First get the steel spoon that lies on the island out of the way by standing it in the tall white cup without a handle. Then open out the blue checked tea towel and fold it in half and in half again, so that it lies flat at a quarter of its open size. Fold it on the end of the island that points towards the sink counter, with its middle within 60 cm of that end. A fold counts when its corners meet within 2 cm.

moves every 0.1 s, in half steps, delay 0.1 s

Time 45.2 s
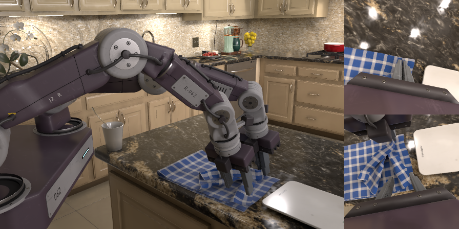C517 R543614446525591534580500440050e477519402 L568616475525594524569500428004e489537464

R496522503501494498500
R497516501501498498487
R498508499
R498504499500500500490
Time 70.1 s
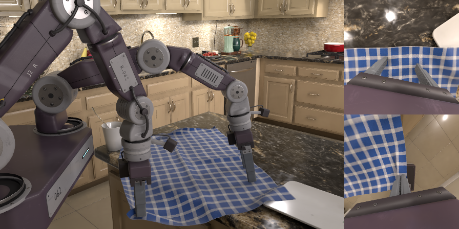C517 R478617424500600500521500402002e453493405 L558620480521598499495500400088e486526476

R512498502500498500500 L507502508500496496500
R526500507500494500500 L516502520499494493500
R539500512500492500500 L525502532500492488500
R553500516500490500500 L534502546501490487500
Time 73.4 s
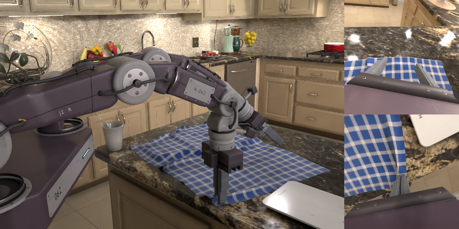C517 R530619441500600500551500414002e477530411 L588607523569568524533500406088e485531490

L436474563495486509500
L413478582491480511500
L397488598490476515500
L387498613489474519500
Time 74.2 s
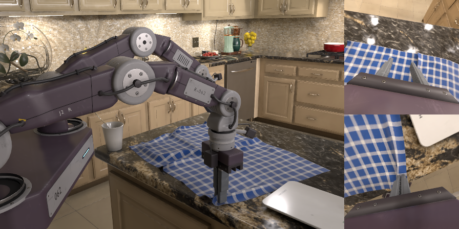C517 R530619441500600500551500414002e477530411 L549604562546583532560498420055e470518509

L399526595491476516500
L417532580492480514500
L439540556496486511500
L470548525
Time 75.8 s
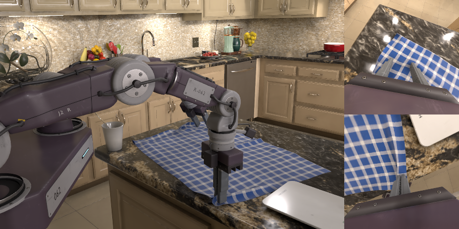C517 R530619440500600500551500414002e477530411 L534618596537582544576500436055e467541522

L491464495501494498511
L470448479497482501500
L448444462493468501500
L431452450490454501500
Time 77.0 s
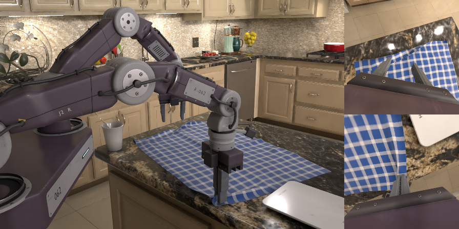C517 R530619440499600500551500414002e477530411 L493601567493591541596495528066e459500505

L424514439487448502500
L437526449490456501500
L454526463492468502500
L477514480
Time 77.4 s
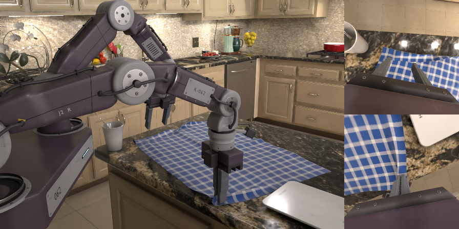C517 R530619441500600500551500414002e477530411 L479605556480594529580499560066e457498505

hold
hold
hold
L487526511500504500494
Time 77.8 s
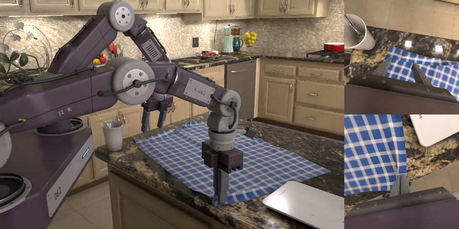C517 R530619441500600500551500414002e477530411 L478606554478594527578500563066e457499505

L477552524500510500500
L476554526
L482542520
L491526509
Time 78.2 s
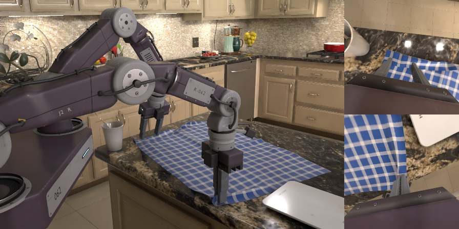C517 R530619441500600500551500414002e477530411 L474617560479594527581501559060e458504511

L494514503
L493504508
L489500517
L478500531
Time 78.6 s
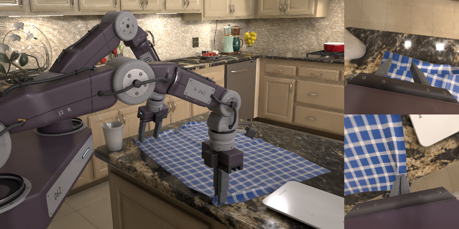C517 R530619440500600500551500414002e477530411 L472619562479594528581500559060e458506513

L471500544
L468500549
L468500549
L471500544
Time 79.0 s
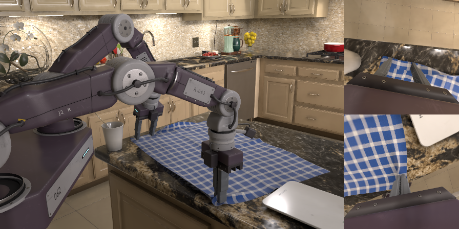C517 R530619441500600500551500414002e477530411 L467619572480594527581500559060e454508518

L476498535
L482486524
L490472515
L495446504
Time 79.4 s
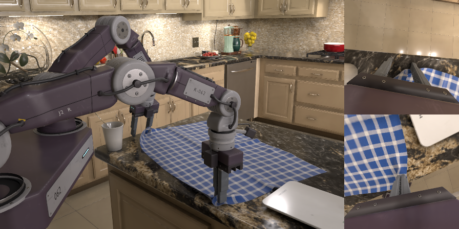C517 R530619441500600500551500414002e477530411 L463617578480594527581500559060e451508520

L497432496
L499452493
L498482495
L498498499
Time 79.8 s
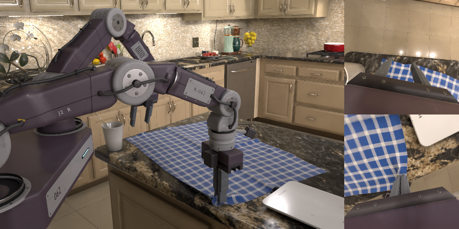C517 R530619440500600500551500414002e477530410 L463607577480594528581500559060e449503517

hold
hold
hold
R501502498
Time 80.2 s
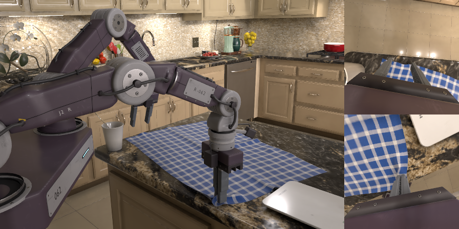C517 R530619441500600500551500414002e477530411 L463608577479594528581500559060e449503517

R503508499501500498514
R501508498
R498506499500500500531
R498504499
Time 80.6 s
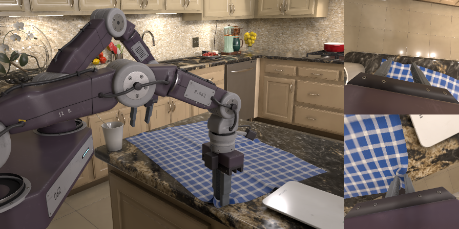C517 R531620441500600500551500414033e478532411 L463608577479594528581500559060e449503517

R498502499500500500513
hold
R497500498
R497494498
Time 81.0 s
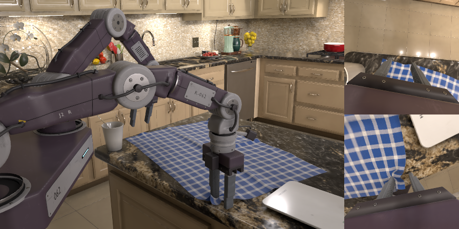C517 R531620441500600500551500414046e478532411 L463608577479594528581500559060e449503517

R497484496500498500500
R497470496500488500500
R497460498500474500497
R497460498500446500500
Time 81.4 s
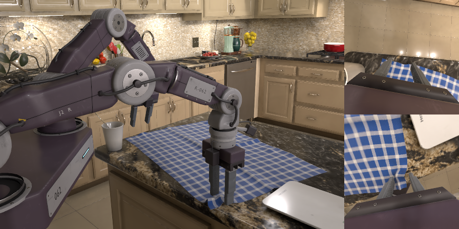C517 R531615441500600500559500419043e477529410 L463608577479594528581500559060e449503517

R497464498500418500500 L497498496498502499484
R498474499500404500500 L494500485492504493500
R498482499500398500500 L489502475485504490500
R497488496500396500500 L485504469482506488500
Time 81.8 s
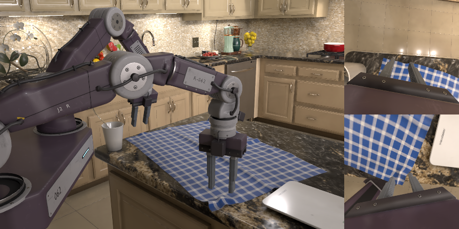C517 R531610441500600500596500473043e476527410 L462608575484596523582500557044e447502517

R497494496500398500500 L486504467480506487500
R497500498501408498500 L487504465480506487500
R497502498501422498500 L488504468480506487500
R498504499500448500500 L488504468480506487500
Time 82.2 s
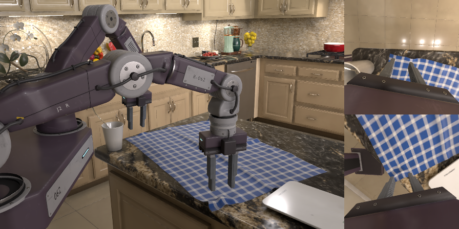C517 R530609441500600500592500539043e476526410 L460609568494599510585500553044e442500518

R499504497500470500500 L487502470480504487500
L491500479486502492500
R497500498
R498500499500500500500
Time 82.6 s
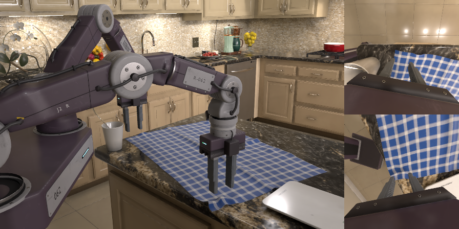C517 R530610441500600500586500551043e476527410 L458610564500600500586500552044e439500519

hold
hold
hold
hold
R495496497
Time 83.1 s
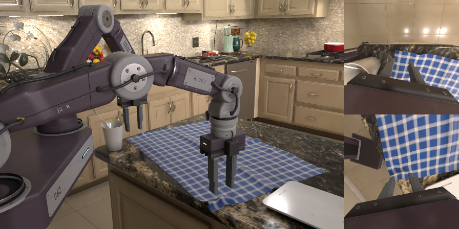C517 R531610441499600500586500551043e477528410 L458610564500600500586500552044e439500520

hold
hold
R497498498
hold
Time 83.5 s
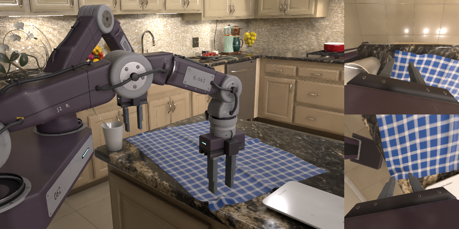C517 R530610441499600500586501551043e476527410 L458610564500600500586500552044e439500520

hold
R477522517 L496522500
R458542534500502500500 L496542500500498500500
R463544530 L496544500
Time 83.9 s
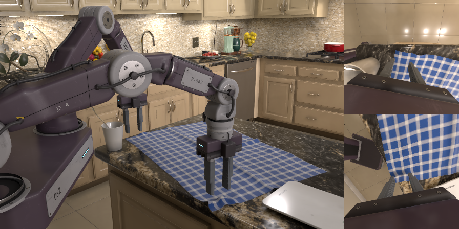C517 R526615444499600500586501551043e475526412 L458615564500600500585501552044e440503522

R478532515 L497532501
R490522501 L498522499
R497514498501500498490 L498514495501498498489
R499508497 L497506496
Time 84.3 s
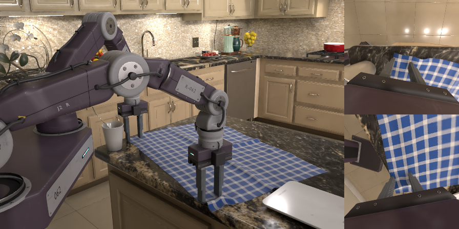C517 R523620446500600500586500551043e474527414 L458620565500600500585500553044e441506524

R498504499500500500479 L497504496500500500490
R498502499 L498504499500500500490
R500502500500500500490 L501502498500500500490
L499504497500500500490
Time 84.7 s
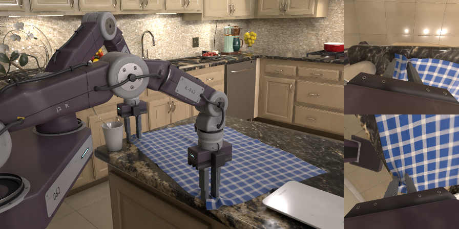C517 R523620446500600500586500551012e474528414 L458620565500600500585500553023e441506524

R498504499500500500494 L499504497500500500490
R499502497500500500494 L499504497500500500490
R499502497500500500495 L499502497500500500490
L499504497500500500493
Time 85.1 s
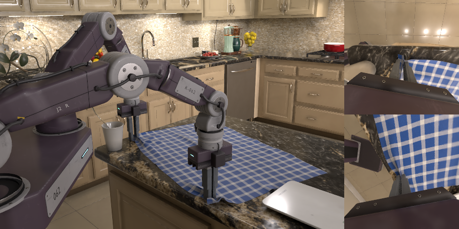C517 R523620446500600500586500551002e474528414 L458620565500600500585500553014e441506524

L498504499500500500493
L499504497500500500493
R498500499 L499502497
R498494499 L499496497
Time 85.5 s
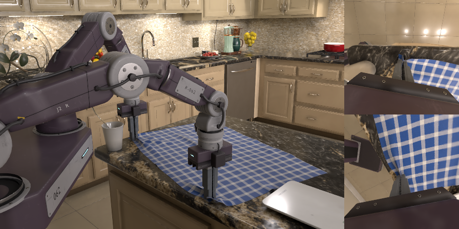C517 R523620446500600500586500551002e474528414 L458620565500600501585500553005e441506524

R499486497 L499488497
R499474497 L498474499500500500495
R497462496 L497460498
R496450495 L497448498
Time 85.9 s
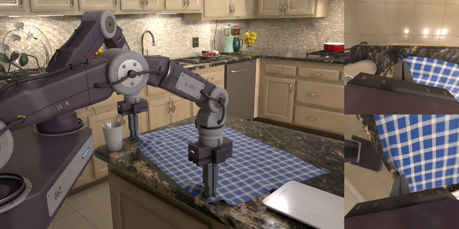C517 R524616446500600500586500551002e473525414 L458616565500600501585500553003e440503522

R497442498 L497442496
R497460498 L499460497
hold
hold
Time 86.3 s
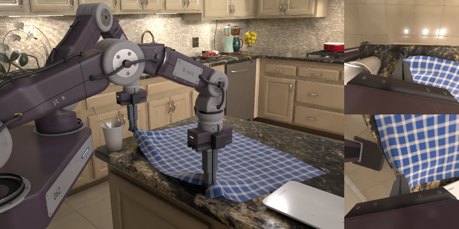C517 R523608446500600500586500551002e472521413 L458608564500600501585500553003e439499519

L498500499
hold
hold
hold
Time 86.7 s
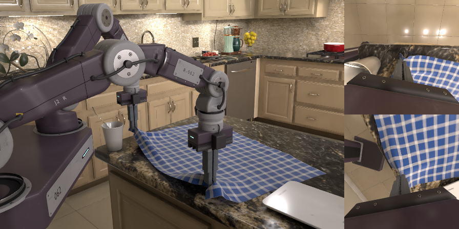C517 R523608446500600500586500551002e472521413 L458608565500600500585500553003e439499519

hold
hold
R498470499502500497500 L494470503502504497500
R498438499505500491500 L488438505504506493500
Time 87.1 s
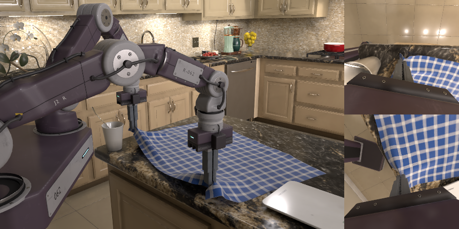C517 R524606447501600500586499551002e472519413 L458606565500600501585499552003e438498518

R497414496509500489500 L485414506509504489500
R494404494510500487500 L484404507512500486500
R496398495510500483500 L487398507513500484500
R498398499511500481500 L491396504513500484500
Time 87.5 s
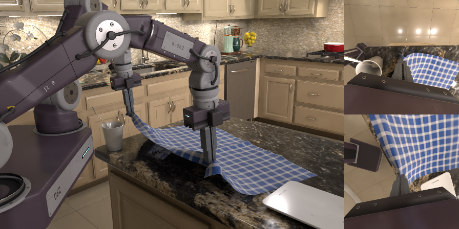C517 R523587446512599507585486550002e464503407 L455587567510599509585487550003e431488508

R498400499511500481500 L494398503514500483500
R499404497511500481500 L495404502514500483500
R499414497509500484500 L497416498510500485500
R499428497507500488500 L497428498510500487500
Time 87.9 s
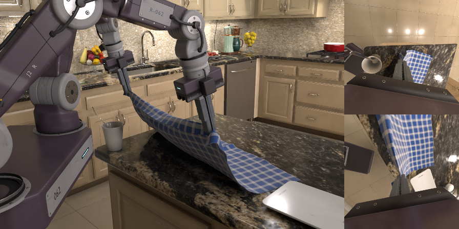C517 R523567446525596515583471548002e454492401 L454566567522596519583472548003e425481496

R498448499505500491500 L498448499507500492500
R498466499503500495500 L498466499505500496500
R501484498 L500482500
R501494498501500498500
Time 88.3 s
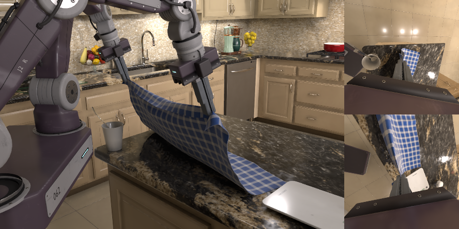C517 R523559446529594517581467548002e451489399 L454558567525594522582467547003e423479492

L499498497
R499498497
hold
hold
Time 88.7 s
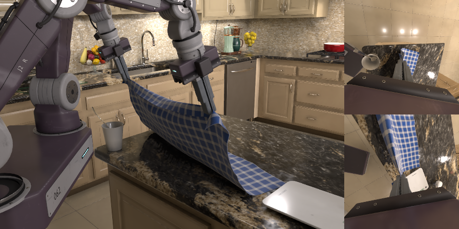C517 R523558446529594517581466548002e451489399 L454558567525594522582467547003e423479491

R500500496
R502500497
hold
hold
hold
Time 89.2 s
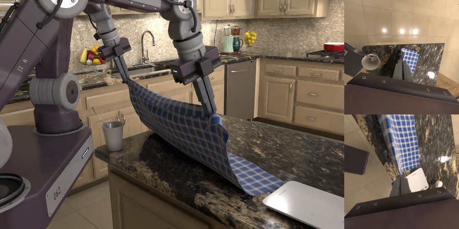C517 R524559446529594517581466548002e451489399 L454558567525594522582467547003e423479491

hold
R485498490498500499500 L487498490497502496500
R474498481495500497500 L475500484496502495500
R470502479493502496500 L461502476
R473508483493502496500 L457508474
